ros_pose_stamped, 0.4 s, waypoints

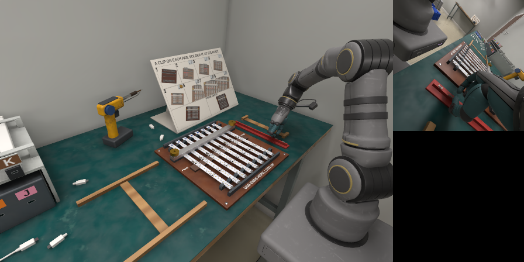R 345 -163 16, 0 0 -100, 8 100 0, 3, tips 15 28 90, 15 51 91, 5 37 62. Base. Camera 58 531 450, 62 -59 -52, -68 -73 2
pose: {position: {x: 0.3450, y: -0.1634, z: 0.0162}, orientation: {x: 0.041, y: 0.999, z: 0.000, w: 0.001}}
gripper: {position: 0.0031}
thumb: {thumb_x: 0.0149, thumb_y: 0.0283, thumb_z: 0.0901}
index: {index_x: 0.0153, index_y: 0.0511, index_z: 0.0912}
middle: {middle_x: 0.0054, middle_y: 0.0370, middle_z: 0.0618}
base: {forward: 0.0000, left: 0.0000, turn_left: 0.000}

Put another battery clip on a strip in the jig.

pose: {position: {x: 0.3389, y: -0.1648, z: 0.0035}, orientation: {x: 0.041, y: 0.999, z: -0.001, w: 0.001}}
gripper: {position: 0.0023}
thumb: {thumb_x: 0.0150, thumb_y: 0.0291, thumb_z: 0.0901}
index: {index_x: 0.0153, index_y: 0.0510, index_z: 0.0912}
middle: {middle_x: 0.0054, middle_y: 0.0370, middle_z: 0.0620}
